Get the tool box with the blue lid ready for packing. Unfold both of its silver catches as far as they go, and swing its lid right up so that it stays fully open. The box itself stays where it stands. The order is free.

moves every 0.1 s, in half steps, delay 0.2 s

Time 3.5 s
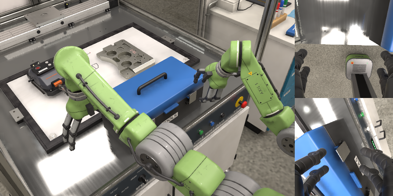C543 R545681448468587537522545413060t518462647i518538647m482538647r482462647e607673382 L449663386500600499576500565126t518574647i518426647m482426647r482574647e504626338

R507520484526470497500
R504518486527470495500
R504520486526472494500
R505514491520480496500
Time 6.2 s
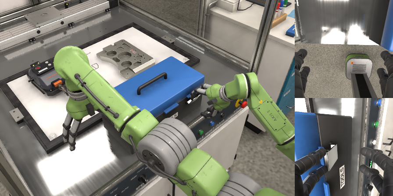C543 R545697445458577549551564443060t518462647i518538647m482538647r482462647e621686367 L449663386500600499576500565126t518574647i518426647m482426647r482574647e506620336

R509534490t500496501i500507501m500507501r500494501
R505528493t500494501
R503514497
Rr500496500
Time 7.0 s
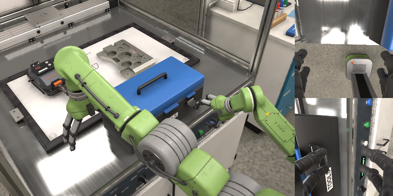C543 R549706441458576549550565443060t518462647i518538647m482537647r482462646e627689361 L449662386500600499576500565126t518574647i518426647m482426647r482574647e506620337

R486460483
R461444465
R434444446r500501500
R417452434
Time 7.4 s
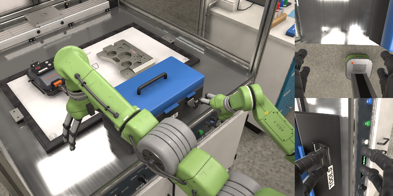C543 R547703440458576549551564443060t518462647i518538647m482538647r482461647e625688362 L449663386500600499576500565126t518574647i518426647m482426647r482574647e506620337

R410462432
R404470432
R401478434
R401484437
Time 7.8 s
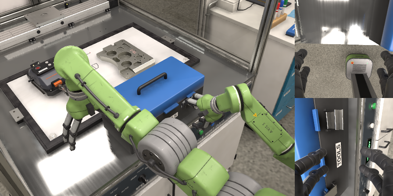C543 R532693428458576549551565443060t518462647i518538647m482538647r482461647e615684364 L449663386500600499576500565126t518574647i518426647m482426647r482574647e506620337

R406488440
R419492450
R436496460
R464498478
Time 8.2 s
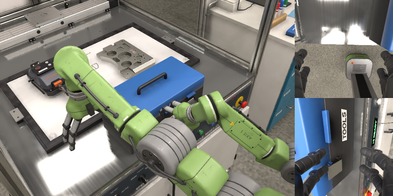C543 R511690415459577549551564442060t518462647i518538647m482538647r482461647e601679363 L449663386500600499576500565126t518574647i518426647m482426647r482574647e506620336

hold
hold
R506498501
hold
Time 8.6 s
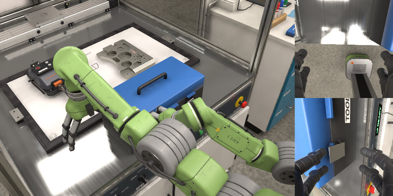C543 R501690410458577549551564443060t518462647i518538647m482538647r482461647e595676362 L449663386500600499576500565126t518574647i518426647m482426647r482574647e506621336

hold
R492506509500502500500
R484512518500504500500
R487516519 L504498499
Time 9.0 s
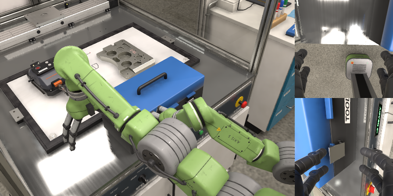C543 R502690410458577549551564443060t518462647i518538647m482538647r482461647e595676362 L449663386500600499576500565126t518574647i518426647m482426647r482574647e506620336

R495518509
R503518500
R509516495500500500500
R516512484
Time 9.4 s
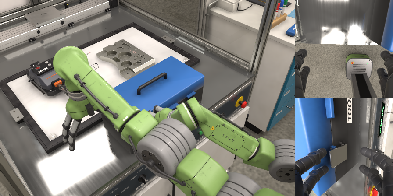C543 R499693413459577549550564441060t518462647i518538647m482538647r482462647e593676363 L449663386500600499576500565126t518574647i518426647m482426647r482574647e506621336

R522512474
R528518469t500503500
R528524471t500501500
R524534475
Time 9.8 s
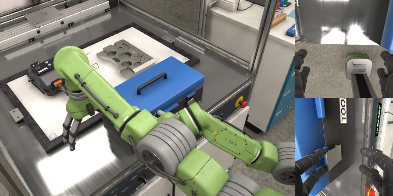C543 R501696410459577549550564442061t518461647i518538647m482538647r482461647e596678362 L449663386500600499576500565126t518574647i518426647m482426647r482574647e506621336

R519540479
R513536487
R508528494
R504514499
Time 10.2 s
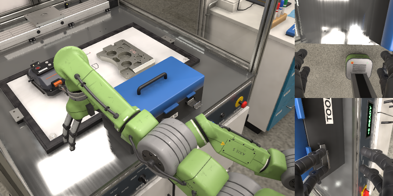C543 R505702405459577549550564442060t518462647i518538647m482538647r482461647e601681359 L449663386500600499576500565126t518574647i518426647m482426647r482574647e506621336

R503504500
hold
Rr500501500
R503496500t500498500i500503500m500503500r500498500
R511472504501500502500t500491500i500509500m500509500r500491500
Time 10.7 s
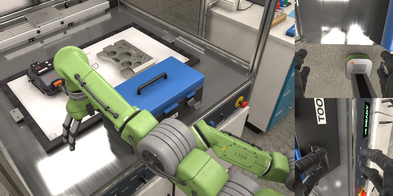C543 R506706404459577550550564442060t518461647i518538647m482538647r482461647e603683358 L449663386500600499576500565126t518574647i518426647m482426647r482574647e506621336

R520446512503500503500t500484499i500514500m500514500r500484500
R534428529504500505500t500484500i500516500m500516500r500484500
R543430545505500503500t500491500r500490500
R538448555505500503500
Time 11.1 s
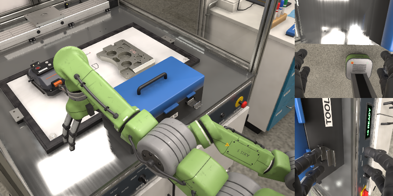C543 R508699406458576550549565442082t518450647i518547647m482547647r482451647e604682358 L449663386500600499576500565126t518574647i518426647m482426647r482574647e506621336

R528468555
R520478556
R517478558504502502500
R512484571505502503500
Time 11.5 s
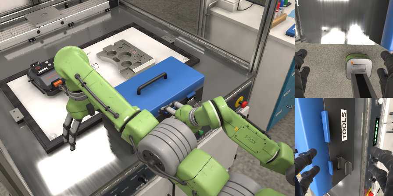C543 R515690417456573552548568444096t518444647i518556647m482556647r482444647e606682361 L449663386500600499576500565126t518574647i518426647m482426647r482574647e506621336

R508490582504500505500
R499494577503500503500
R493498558
R493500532
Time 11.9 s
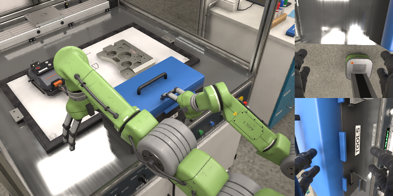C543 R516687432455571554546570446096t518444647i518556647m482556647r482444647e605680367 L449663386500600500576500565126t518574647i518426647m482426647r482574647e506621336

hold
hold
hold
hold
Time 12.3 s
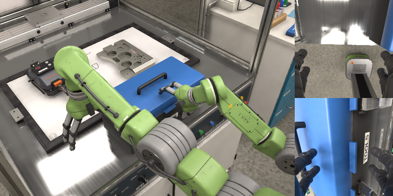C543 R515687438455571554546570446096t518444647i518556647m482556647r482444647e602679370 L449663386500600499576500565126t518574647i518426647m482426647r482574647e506621336

R487500516501498502500
R472502531
R469502531500498500500
R478498521t500504500i500498500m500498500r500502500
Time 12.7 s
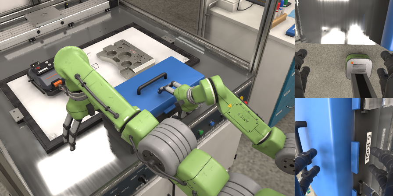C543 R513687440455571554546571447096t518444647i518556647m482556647r482444647e602678371 L449662386500600499576500565126t518574647i518426647m482426647r482574647e506621336

R491488510t500509500i500493500m500493500r500508500
R500476503t500512500i500489500m500489500r500511500
R501458504i500501500m500501500r500511500
R493440511t500505500i500503500m500503500r500511500
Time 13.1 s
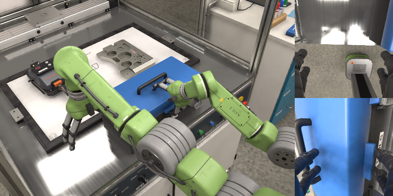C543 R509687444455571554547570447088t518450647i518554647m482554647r482448647e597676374 L449663386500600499576500565126t518574647i518426647m482426647r482574647e506621336

R485428520t500503500r500512500
R481420527t500503500r500510500
R473416536500498500500t500505500i500499500m500499500r500505500
R465414545t500505500r500504500
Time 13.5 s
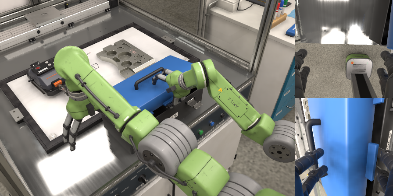C543 R507675446455571554547571447085t518457647i518558646m482558646r482462647e593671377 L449662386500600499576500565126t518574647i518426647m482426647r482574647e506621336

R458420553501496502500r500502500
R456430557501494502500t500504500
R452444558t500504500
R449454558500496503500t500501500i500496501m500497501r500502500
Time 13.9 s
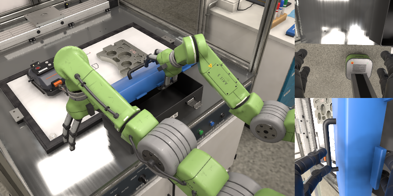C543 R499659456454571553548571448081t518463647i518559646m482559646r482466647e584658385 L449663386500600499576500565126t518574647i518426647m482426647r482574647e506621336

R451468557500496503500t500503499i500491501m500491501r500507498
R455478556503496503500i500491501r500508498
R452496558510496509500t500504499i500491501m500491501r500508499
R447510565519496520500t500505499i500493500m500493500r500506499
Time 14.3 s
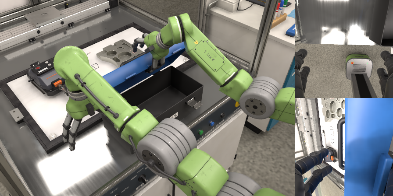C543 R488651468452571551549570449072t518466646i518554647m482554647r482470646e576642394 L449663386500600499576500565126t518574647i518426647m482426647r482574647e506621336

R442520571525496526500t500505500i500494500r500501500
R442516571526496528500i500495500m500496500r500503500
R458510550519496520500t500498501r500497501
R481506524t500490501m500498500r500488502
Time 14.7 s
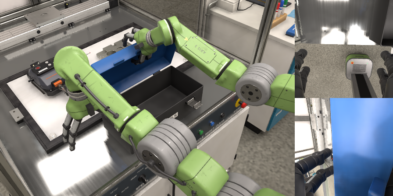C543 R476653482443558558541582460059t518471646i518546647m482546647r482476645e573633399 L449663386500600499576500565126t518574647i518426647m482426647r482574647e506621336

Rt500487500r500482501
Rt500489500m500499499r500483500
Rr500487499
Rr500492499
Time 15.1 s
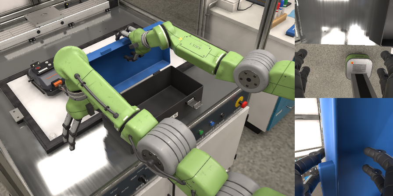C543 R471654488439551561537586465067t518461647i518544647m482544647r482463647e571624402 L449663386500600499576500565126t518574647i518426647m482426647r482574647e506621336

Rr500498500
Rr500502500
R507496496t500495500i500503499m500504500r500499500
R511484491t500490500i500509499m500510500r500492500
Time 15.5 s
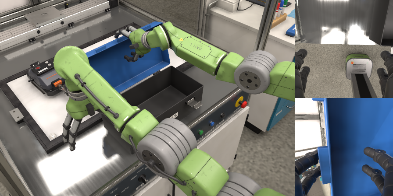C543 R471654488439550561536586465071t518457647i518544647m482543646r482454646e571625402 L449663386500600499576500565126t518574647i518426647m482426647r482574647e506621336

R518468485t500496500i500503499m500504500r500498500
R528450477t500494500i500506500m500507500r500494500
R538436468t500498500m500503500r500498500
R550436451t500492500i500508500m500508500r500492500
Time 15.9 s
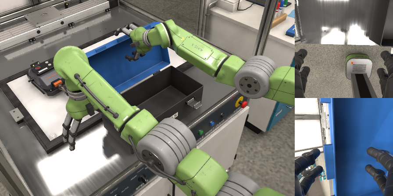C543 R472650486439550561536586465082t518450647i518549646m482549646r482451646e572629401 L449663386500600499576500565126t518574647i518426647m482426647r482574647e506621336

R558446439t500488500i500512500m500512500r500488500
R555466441t500485500i500516500m500516500r500484500
R549480449t500485500i500518500m500517500r500482500
R544488453t500492501m500512500
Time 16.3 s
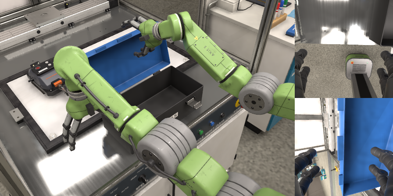C543 R482639476438550561536587466103t518440647i518559647m482559647r482441647e576640397 L449663386500600499576500565126t518574647i518426647m482426647r482574647e506620336

R547488450t500495501i500506500
R558492436t500496499
R562494433t500497499
R541496455
